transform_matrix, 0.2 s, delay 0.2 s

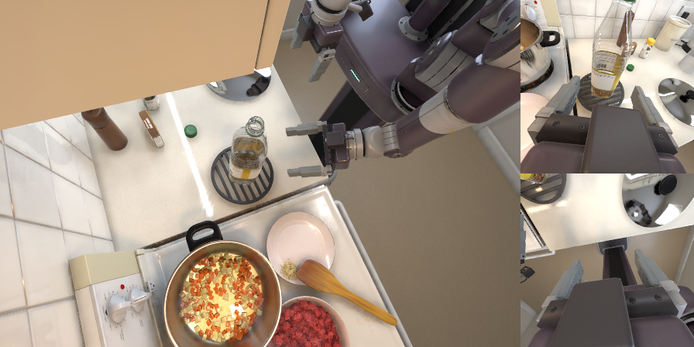R 286 13 224, 0 0 -100, 0 -100 0, 94. L 398 210 171, 85 -34 -40, -38 -93 0, 94. Camera 643 380 706, -26 -25 -93, -91 38 16
right matrix: 1.000 0.000 -0.003 0.286 0.000 -1.000 -0.001 0.013 -0.003 0.001 -1.000 0.224; gripper: 0.094
left matrix: 0.371 -0.375 0.850 0.398 -0.151 -0.927 -0.343 0.210 0.916 -0.001 -0.400 0.171; gripper: 0.094

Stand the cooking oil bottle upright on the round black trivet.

right matrix: 1.000 0.000 -0.001 0.286 0.000 -1.000 -0.001 0.013 -0.001 0.001 -1.000 0.224
left matrix: 0.401 -0.376 0.835 0.389 -0.164 -0.926 -0.339 0.214 0.901 -0.001 -0.434 0.177
